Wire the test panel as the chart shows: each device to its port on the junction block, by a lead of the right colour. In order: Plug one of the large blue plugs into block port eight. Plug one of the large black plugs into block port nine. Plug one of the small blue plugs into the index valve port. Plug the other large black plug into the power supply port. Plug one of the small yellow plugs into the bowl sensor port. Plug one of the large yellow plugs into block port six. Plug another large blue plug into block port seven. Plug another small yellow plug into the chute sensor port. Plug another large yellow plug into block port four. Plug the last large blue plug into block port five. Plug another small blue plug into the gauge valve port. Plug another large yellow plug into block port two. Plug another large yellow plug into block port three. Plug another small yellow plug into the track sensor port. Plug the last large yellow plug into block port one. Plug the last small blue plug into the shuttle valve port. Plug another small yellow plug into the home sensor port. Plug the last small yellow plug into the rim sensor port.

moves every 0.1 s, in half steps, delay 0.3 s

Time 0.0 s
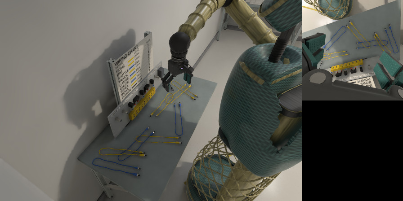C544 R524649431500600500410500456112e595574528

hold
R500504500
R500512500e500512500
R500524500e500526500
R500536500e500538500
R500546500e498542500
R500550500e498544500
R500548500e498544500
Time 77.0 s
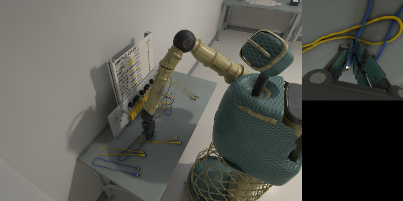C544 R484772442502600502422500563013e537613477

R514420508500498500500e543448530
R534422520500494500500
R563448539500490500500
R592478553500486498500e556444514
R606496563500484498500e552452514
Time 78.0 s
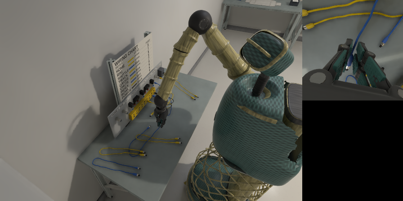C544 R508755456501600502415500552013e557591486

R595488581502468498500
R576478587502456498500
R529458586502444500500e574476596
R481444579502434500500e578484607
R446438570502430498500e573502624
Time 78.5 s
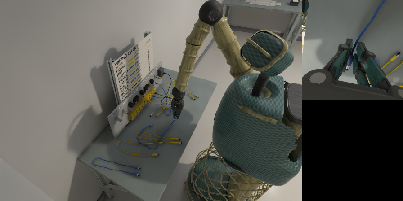C544 R536754476500600502406500533013e571582491

R428438561502430498500e562520633
R422444560500430500500e550536633
R420456560500430502500e532550622
R418492561500430502500e500566606
R418530561500430502500e469580590
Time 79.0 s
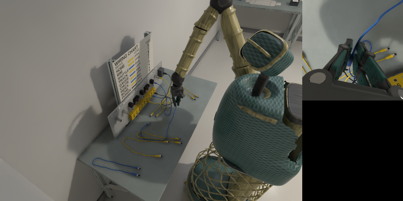C544 R532740495500600503403500475013e590581522

R426568557502436502500e447586571
R434586549502444502500
R446586539500464502500
R453574530e444556515
R458548523e458540506
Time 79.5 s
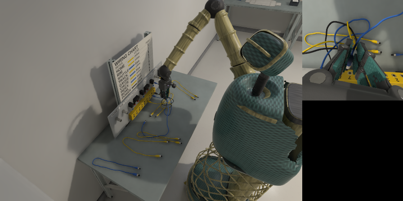C544 R512742511499600501437500422013e588599550

R459522522e474528505
R472506516e486514503
Re494504501
hold
hold
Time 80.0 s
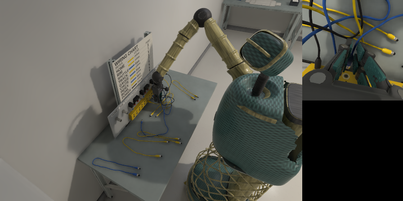C544 R499758520498600501450500413013e576614556

hold
hold
R493498497502498502500
R487496494
R487496496
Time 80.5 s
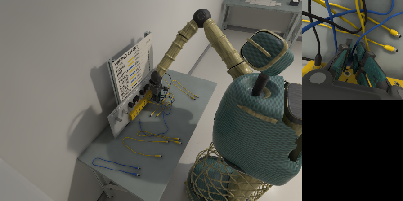C544 R498758520498600501450500413013e575614556

R490500502
R493504505
R493506505
R491502504500498502500
R491498504
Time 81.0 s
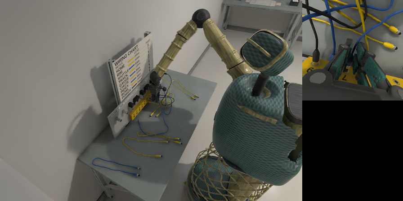C544 R495758520497600502451501413013e574614555

R487496507
R483496507
R480496510
R480498510e498506502
R482500510
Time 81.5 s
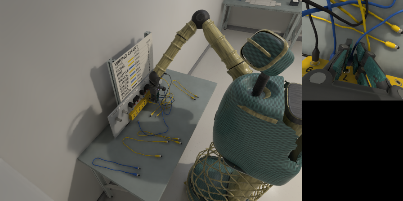C544 R495759521498600502451500413013e573616556

hold
hold
R496500501
R507500495
R519500492
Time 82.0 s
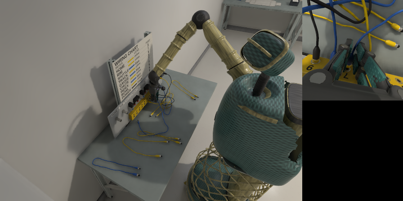C544 R494758521498600501451500413013e573617557

R527498493
R520498496
hold
R500500500500500498500
hold
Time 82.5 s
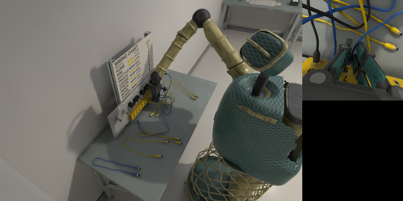C544 R497758520496600502452500413012e575613555

hold
hold
R492502500506502509500
R485502499510502518500e485468454
R489498496509500515500e489474463
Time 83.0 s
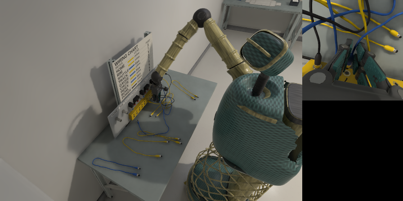C544 R498758520497600502451500413012e575613555

hold
hold
hold
R498500500
R494500501
